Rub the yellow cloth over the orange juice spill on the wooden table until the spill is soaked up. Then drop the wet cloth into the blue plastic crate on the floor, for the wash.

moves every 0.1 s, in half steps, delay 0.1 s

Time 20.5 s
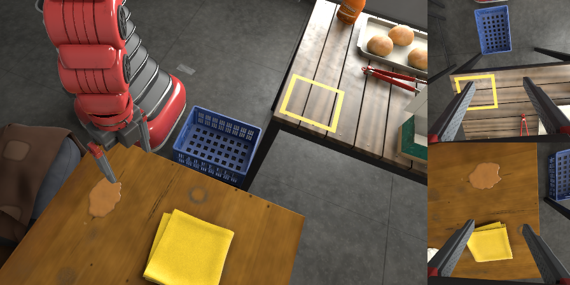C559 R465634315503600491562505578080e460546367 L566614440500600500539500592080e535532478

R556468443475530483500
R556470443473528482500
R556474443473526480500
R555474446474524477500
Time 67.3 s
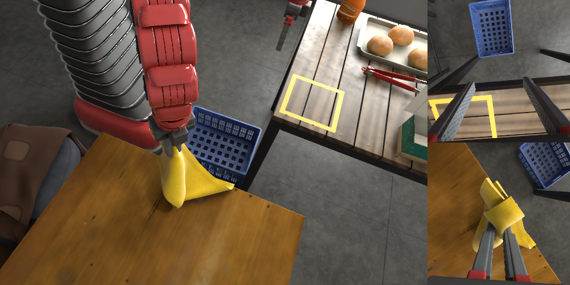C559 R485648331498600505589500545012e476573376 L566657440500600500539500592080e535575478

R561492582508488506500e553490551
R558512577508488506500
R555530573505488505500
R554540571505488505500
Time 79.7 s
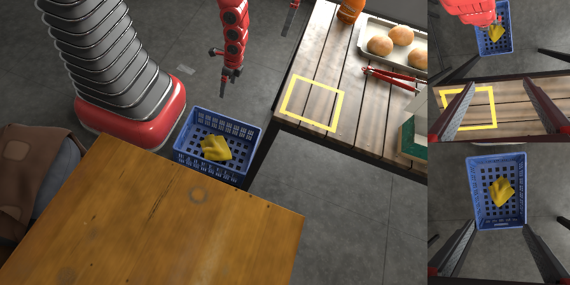C559 R530727446500600500551500586080e512612453 L566642440500600500539500592080e535561478

R500470500e494478501 L496470501e503470497
R498480500e494490501 L496480501
R498492500e496498499
hold
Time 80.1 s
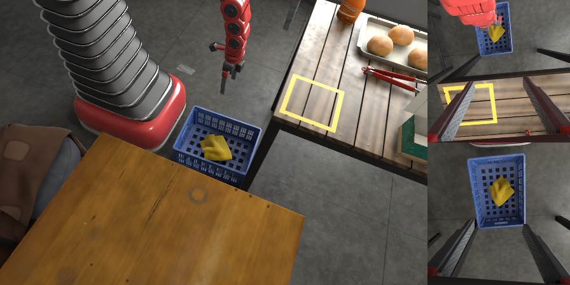C559 R530722446500600500551500586080e511607454 L566637440500600500539500592080e535555478

hold
hold
L498496500
hold
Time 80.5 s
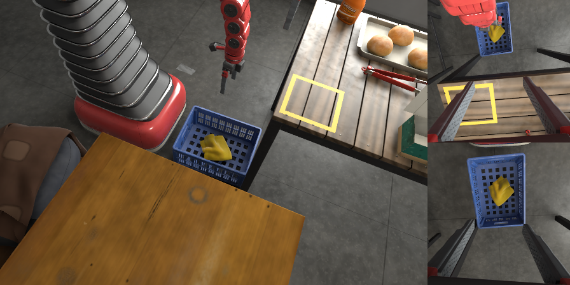C559 R530722446500600500551500586080e511607454 L566637440500600500539500592080e535554478

hold
hold
hold
hold
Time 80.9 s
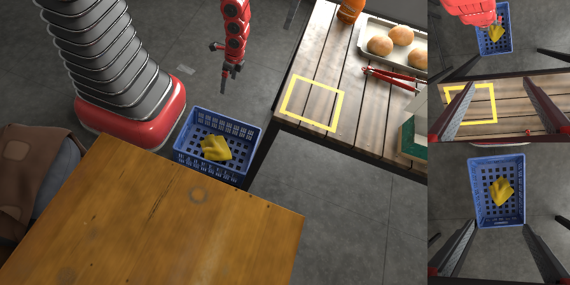C559 R530722446500600500551500586080e511607453 L566637440500600500539500592080e535554478

hold
hold
hold
hold
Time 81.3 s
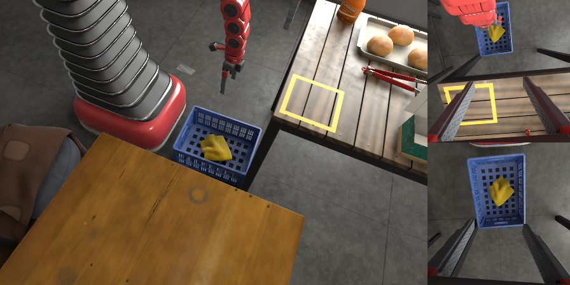C559 R530722446500600500551500586080e511607453 L566637440500600500539500592080e535554478

hold
hold
hold
hold
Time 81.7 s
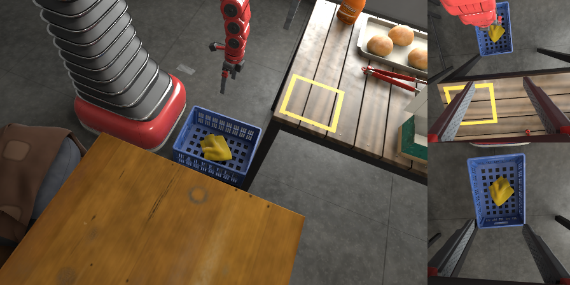C559 R530722446500600500551500586080e511607453 L566637440500600500539500592080e535554478

done
